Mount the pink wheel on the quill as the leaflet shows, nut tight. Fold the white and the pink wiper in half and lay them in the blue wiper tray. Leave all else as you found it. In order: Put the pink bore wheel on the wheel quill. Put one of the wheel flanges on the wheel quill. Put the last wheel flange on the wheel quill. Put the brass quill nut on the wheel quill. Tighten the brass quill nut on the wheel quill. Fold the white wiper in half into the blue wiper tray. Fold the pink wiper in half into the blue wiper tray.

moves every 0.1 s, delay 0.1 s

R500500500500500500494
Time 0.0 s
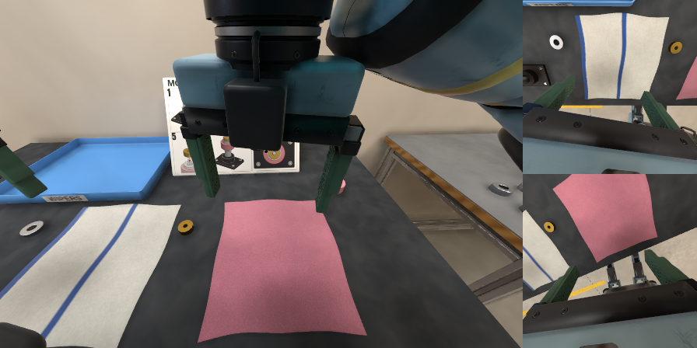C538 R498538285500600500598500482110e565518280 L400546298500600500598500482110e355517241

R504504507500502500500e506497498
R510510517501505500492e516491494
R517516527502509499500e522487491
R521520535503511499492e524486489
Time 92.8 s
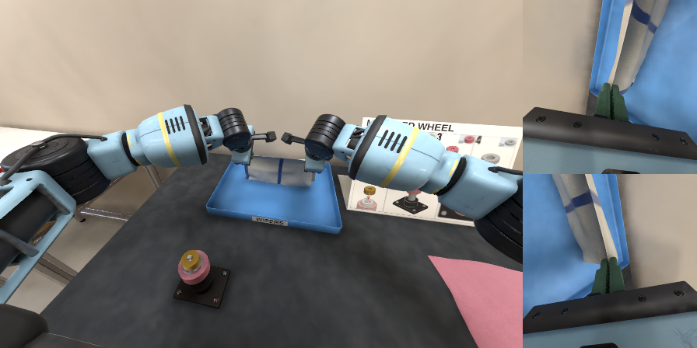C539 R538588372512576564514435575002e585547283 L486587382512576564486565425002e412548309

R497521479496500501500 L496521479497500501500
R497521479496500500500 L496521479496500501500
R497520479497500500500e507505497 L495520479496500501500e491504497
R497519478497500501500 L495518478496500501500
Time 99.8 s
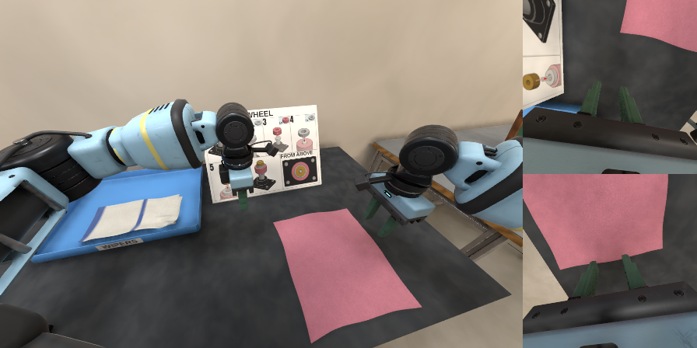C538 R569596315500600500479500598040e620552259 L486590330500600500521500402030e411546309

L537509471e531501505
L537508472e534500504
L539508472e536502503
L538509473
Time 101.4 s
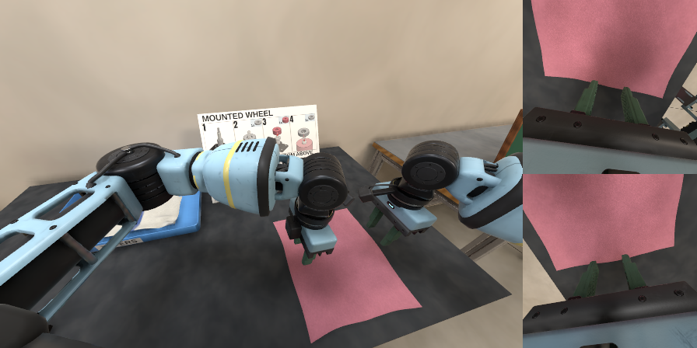C538 R571603313500600500480500598040e622555256 L520603302500600500520500402040e443552311

R500527499 L498526498
R500522499 L499520499
R500515499 L500515499
R500509500 L500509500
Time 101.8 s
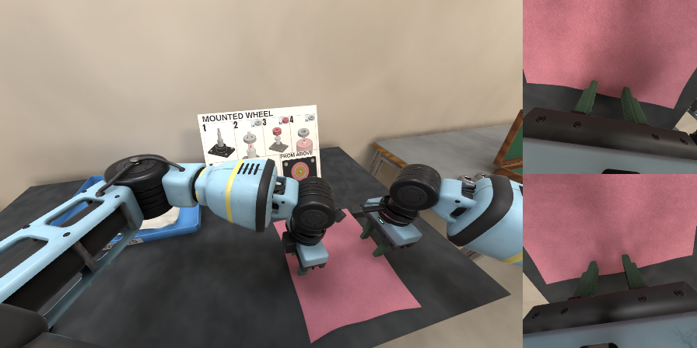C538 R571615312500600500480500598040e622560255 L519614302500600500520500402040e442558310

R500507501 L500507500
R499507500 L500506500
L500505500
hold
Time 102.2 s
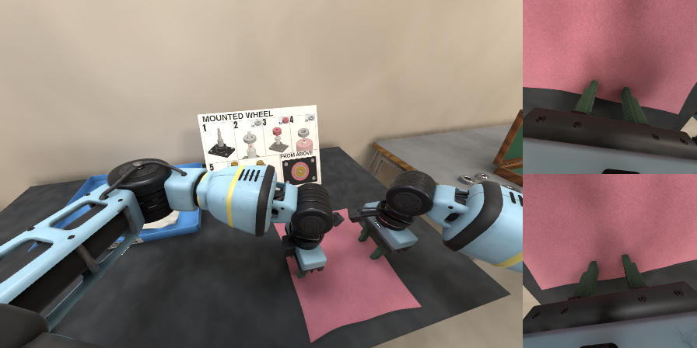C538 R571618313500600500480500598040e622561256 L520617302500600500520500402040e442559310

hold
R499504500500500501490 L500505500499500500490
hold
hold
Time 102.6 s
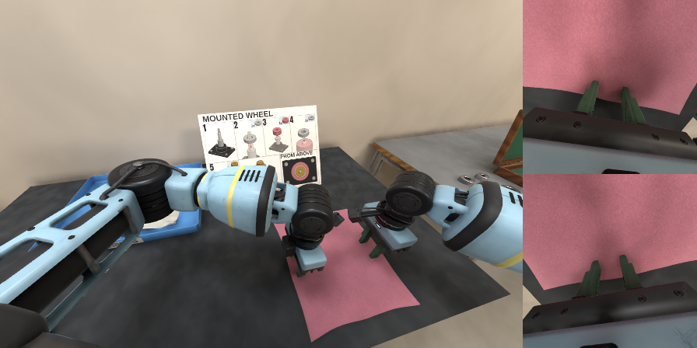C538 R571618313500600500480500598031e622561256 L520617303500600501520501402032e442559310

L501504499
R499504500500500500490 L501504499499500500490
R498504500
R498503500500500501490 L501504499499500500490
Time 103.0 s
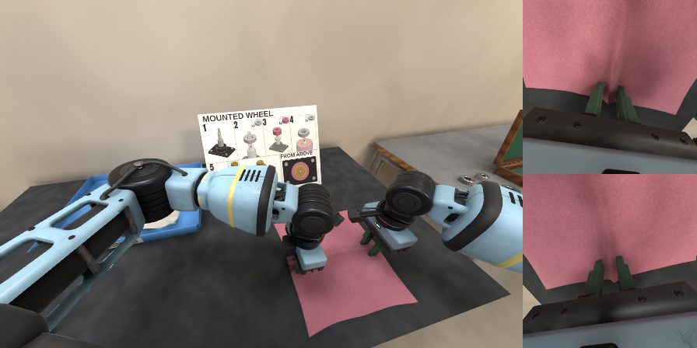C538 R571618313501600500480500598022e622561256 L520617303500600501520501402022e442559310

R498503500500500501490 L502503499499501500490
R499503500500500500494 L502503499499501500494
R499503500500499500494 L501503499499500500494
R499503500499500501495
